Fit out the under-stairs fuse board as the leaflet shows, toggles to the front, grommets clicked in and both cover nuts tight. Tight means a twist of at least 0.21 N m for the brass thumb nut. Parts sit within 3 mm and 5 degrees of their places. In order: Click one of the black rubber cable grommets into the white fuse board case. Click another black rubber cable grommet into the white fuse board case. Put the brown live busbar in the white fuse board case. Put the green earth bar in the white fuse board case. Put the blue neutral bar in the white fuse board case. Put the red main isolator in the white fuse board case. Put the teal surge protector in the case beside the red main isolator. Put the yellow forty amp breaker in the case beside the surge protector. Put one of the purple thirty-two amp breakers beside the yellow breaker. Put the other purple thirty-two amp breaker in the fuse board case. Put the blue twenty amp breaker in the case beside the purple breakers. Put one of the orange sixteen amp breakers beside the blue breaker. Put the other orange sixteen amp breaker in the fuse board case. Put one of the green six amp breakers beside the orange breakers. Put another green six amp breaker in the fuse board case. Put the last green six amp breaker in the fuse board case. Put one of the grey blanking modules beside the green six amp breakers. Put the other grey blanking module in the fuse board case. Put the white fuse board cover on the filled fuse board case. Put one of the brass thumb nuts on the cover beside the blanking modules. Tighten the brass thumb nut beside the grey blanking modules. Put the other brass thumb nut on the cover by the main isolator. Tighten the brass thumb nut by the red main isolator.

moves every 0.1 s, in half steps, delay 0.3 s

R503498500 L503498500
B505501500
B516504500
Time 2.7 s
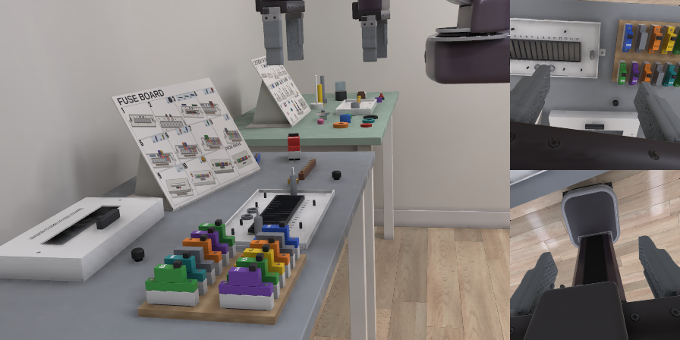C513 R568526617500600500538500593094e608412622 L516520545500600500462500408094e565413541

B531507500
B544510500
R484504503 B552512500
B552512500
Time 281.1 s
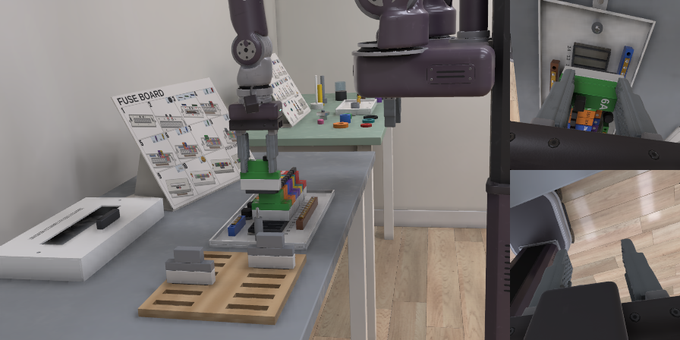C513 R591576692500600500539500592058e592449684 L502573565500600500403500525044e505446564

L500550503
L500546500
L500536500
L500526500
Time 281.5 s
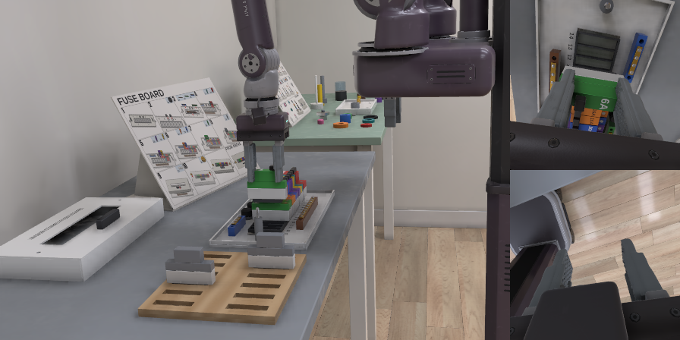C513 R591576693500600500539500592058e592449684 L504580569500600500403500525044e504452569

L502516499
L500510497
L502504496
hold
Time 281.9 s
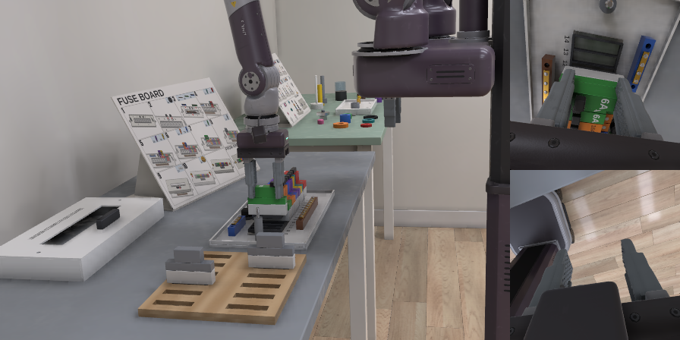C513 R591576692500600500539500592058e592449684 L503588570500600500403500525044e500460571

hold
hold
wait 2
L500498497
hold
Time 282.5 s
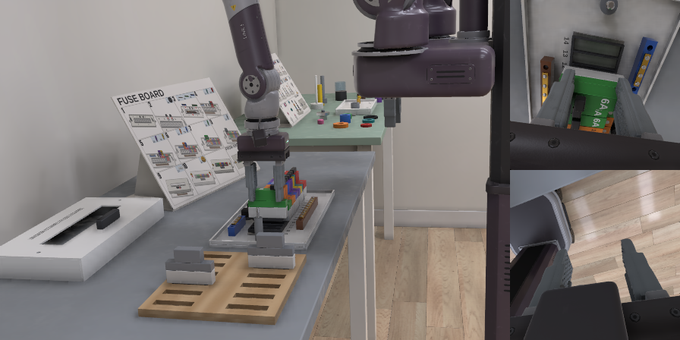C513 R591576692500600500539500592058e592449684 L503589569500600500403500525044e500462571

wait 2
L504502499
L506504500
L504504499
L502504499
L502504499
L502504499
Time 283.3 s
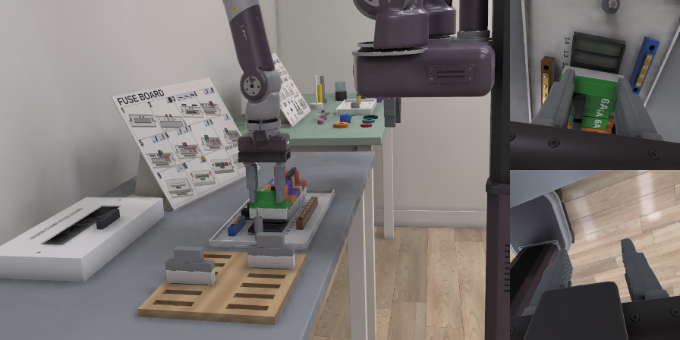C513 R591576692500600500539500592058e592449684 L504590570500600500403500525044e500463571

L502504499
L502506499
L502506499
L503504497
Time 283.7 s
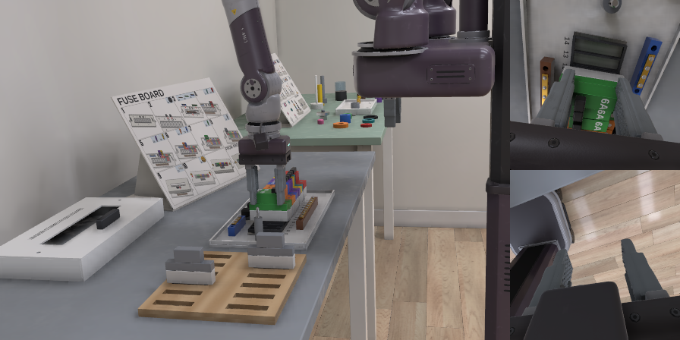C513 R591576692500600500539500592058e592449684 L504591570500600500403500525044e499464572

L502504496
L502508496
L503510497
L500498497500500500500
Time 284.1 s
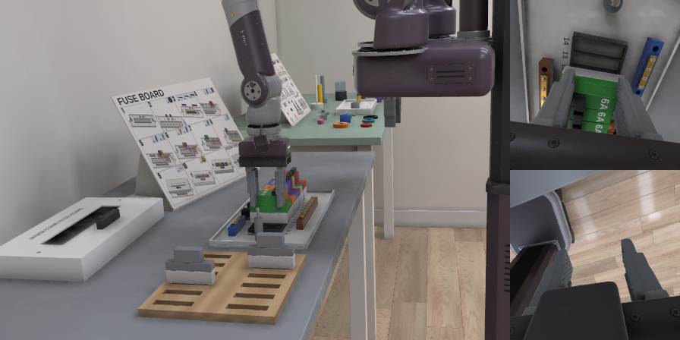C513 R591576692500600500539500592058e592449684 L504592570500600500403500525044e499465572

hold
hold
hold
hold
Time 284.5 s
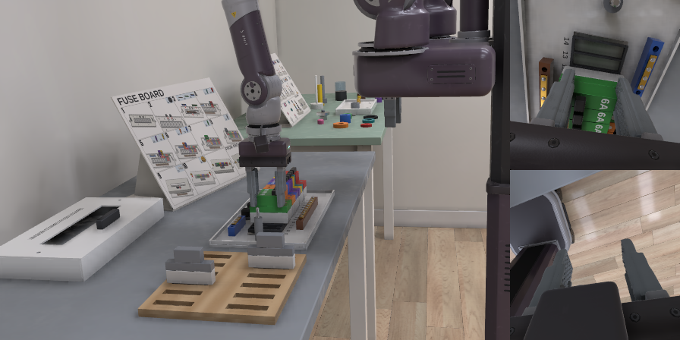C513 R591576693500600500539501592058e592449684 L504592570500600500403500525044e499465572

hold
L503496497500500500514
L503494497
L503492497
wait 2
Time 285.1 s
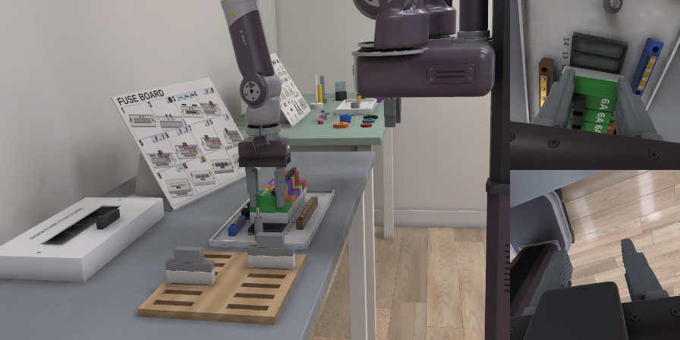C513 R591576692500600500539500592058e592449684 L504592570500600500403500525059e499465572

hold
hold
L502494499500500500504
L502486499
L502474499
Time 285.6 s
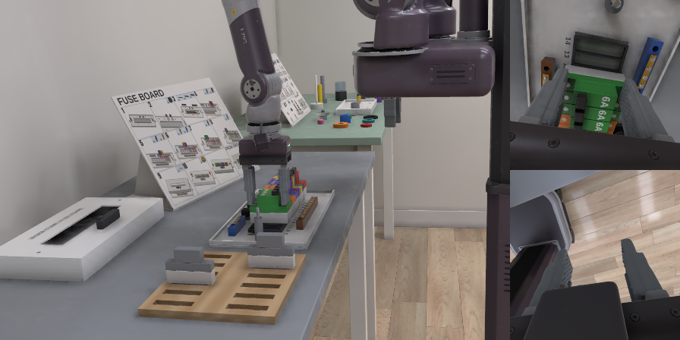C513 R591576692500600500539500592058e592449684 L504591570500600500403500525058e499464572

L502464496
L499454490
L498450480
L500464457
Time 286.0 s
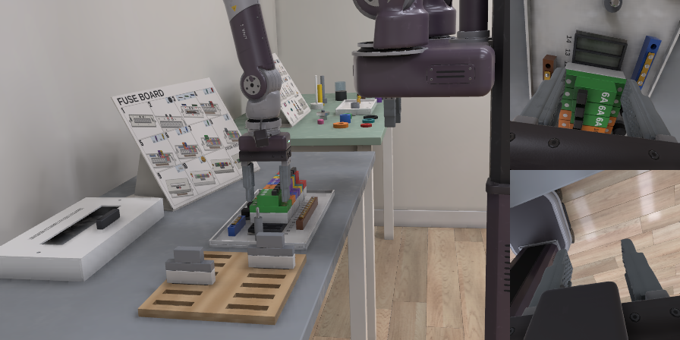C513 R591576692500600500539500592058e592449684 L504587570500600500403500525062e501459571

L503484434
L504496419
L501498416
L502498418
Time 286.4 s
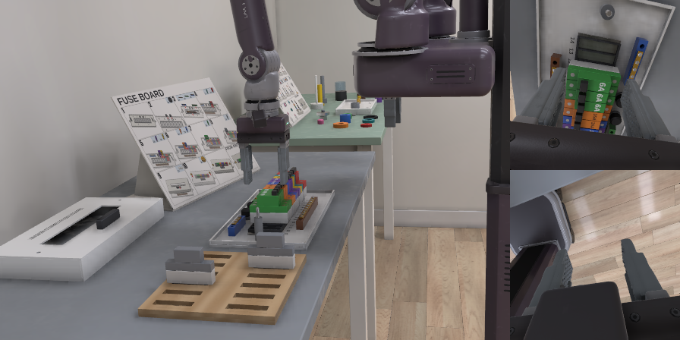C513 R591576693500600499539501592058e592449684 L504579566500600500403500525062e502452566

L505500421
L505500421
L502498421
L502500421
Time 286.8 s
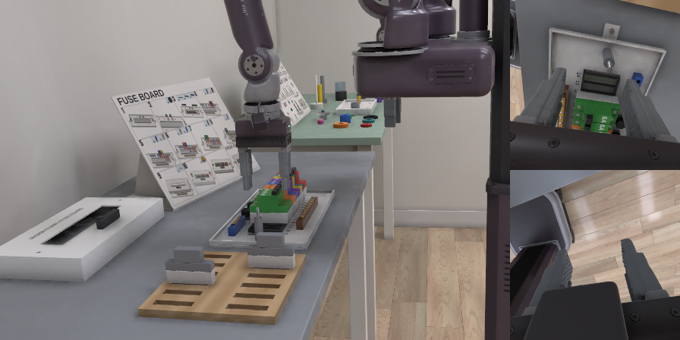C513 R591576692500600500539501592058e592449684 L504578547500600501403500525062e498452545

L501500419
L501500419
L499502421
L501508425
